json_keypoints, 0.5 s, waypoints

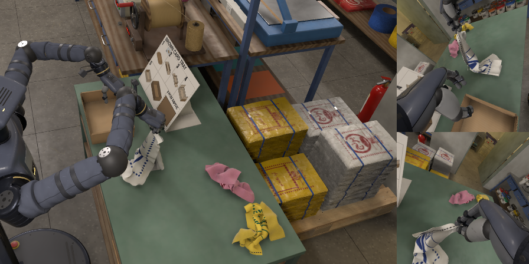R 593 31 1102, 3 8 -100, 93 -35 0, 0, tips 16 43 124, 27 51 126, 6 44 123, -10 43 56, -22 42 51. L 479 264 1062, -6 -6 -100, -71 71 0, 50, tips 15 -14 124, 24 -80 126, 6 -80 125, -10 -40 66, -21 -39 60. Base. Camera 226 -1037 2270, 33 62 -72, 93 -36 11
{"right": {"points": [590.1, 21.0, 1221.2, 584.1, 34.1, 1101.6, 602.8, 27.0, 1101.6], "thumb": [15.9, 42.9, 123.7], "index": [26.7, 51.4, 126.0], "middle": [6.1, 43.6, 122.9], "ring": [-9.9, 43.3, 55.7], "little": [-21.8, 41.6, 50.8]}, "left": {"points": [486.2, 272.2, 1181.4, 453.8, 289.3, 1061.9, 503.3, 239.6, 1062.0], "thumb": [14.9, -14.4, 124.1], "index": [24.1, -79.6, 125.6], "middle": [6.3, -79.5, 125.4], "ring": [-9.7, -40.2, 66.3], "little": [-21.2, -38.9, 59.7]}, "base": [0.0, 0.0, 0.000]}

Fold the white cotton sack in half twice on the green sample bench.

{"right": {"points": [603.3, 25.1, 1202.1, 598.6, 38.0, 1082.5, 617.2, 30.5, 1082.6], "thumb": [17.4, 63.2, 114.7], "index": [20.7, 38.4, 120.6], "middle": [5.3, 37.5, 118.7], "ring": [-10.0, 43.5, 55.6], "little": [-21.0, 40.8, 51.5]}, "left": {"points": [485.8, 272.3, 1181.3, 453.2, 289.5, 1061.8, 503.0, 239.5, 1061.8], "thumb": [14.8, -14.5, 124.1], "index": [24.0, -79.2, 125.4], "middle": [6.0, -79.5, 124.9], "ring": [-9.7, -40.2, 66.4], "little": [-20.9, -38.8, 59.1]}}
